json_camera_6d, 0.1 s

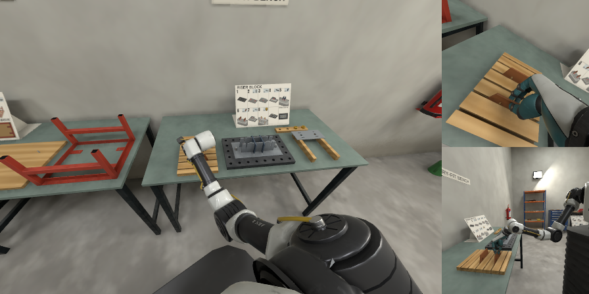R -131 43 809, -21 73 65, -11 -68 72, 0, tips 15 38 124, 23 53 125, 6 53 125, -10 41 58, -21 40 53. Base. Head -32 42. Camera 636, 1 -73 -68
{"arm": {"position": [-0.131, 0.043, 0.809], "rotation": [-0.972, -0.081, -0.223, -0.110, -0.681, 0.724], "gripper": 0.000, "thumb": [0.015, 0.038, 0.124], "index": [0.023, 0.053, 0.125], "middle": [0.006, 0.053, 0.125], "ring": [-0.010, 0.041, 0.058], "little": [-0.021, 0.040, 0.053]}, "base": [0.000, 0.000, 0.000], "head": [-0.558, 0.732]}

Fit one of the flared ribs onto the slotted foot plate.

{"arm": {"position": [-0.130, 0.019, 0.787], "rotation": [-0.972, -0.081, -0.223, -0.109, -0.681, 0.724], "gripper": 0.000, "thumb": [0.018, 0.056, 0.117], "index": [0.022, 0.043, 0.121], "middle": [0.005, 0.044, 0.121], "ring": [-0.010, 0.041, 0.058], "little": [-0.021, 0.040, 0.054]}, "base": [0.000, 0.000, 0.000], "head": [-0.557, 0.732]}
